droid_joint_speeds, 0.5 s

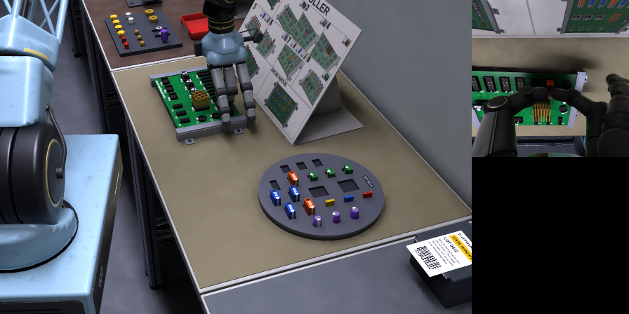R joints -90 54 -35 92 37 47 112, 358 655 54, 1 -4 -100, 30 -95 4, 6, tips 0 -16 158, 30 108 169, 0 13 160, -30 108 169. Torso joints 580. Camera 346 -684 919, 2 79 -62, 100 -3 0

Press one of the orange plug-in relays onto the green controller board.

[0.00, 0.02, 0.01, 0.00, 0.01, -0.02, 0.00, 1.00, 0.000, 0.000, 0.000, 0.000, 0.000, 0.000, 0.000, 0.000, 0.000, 0.000, -0.004, 0.003, 0.000]
